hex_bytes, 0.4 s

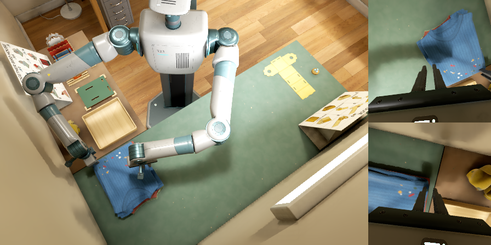R -489 1389 295, 0 100 0, -60 0 80, 22. L -180 1250 242, 0 100 0, -98 0 -22, 20. Base. Camera 1452, 1 94 35, 100 -1 0

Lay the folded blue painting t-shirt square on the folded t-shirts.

8137BE58D7E98067E6CAB800800800800800800D80800800800
